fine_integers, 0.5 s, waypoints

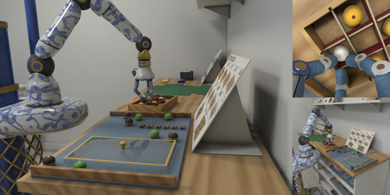R 484 169 68, 1 0 -100, 95 31 1, 15, tips 0 -15 147, 14 8 147, -13 7 146. Base. Camera 729 -1019 307, -20 96 -19, 98 19 -4
48442,16927,6781,18372,25428,88,1510,0,-1549,14650,1396,816,14659,-1311,728,14648,0,0,0

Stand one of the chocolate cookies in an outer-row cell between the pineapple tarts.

47855,14909,9413,19150,24839,91,4263,0,-2968,14652,2570,1459,14655,-2577,1467,14646,12,-26,0
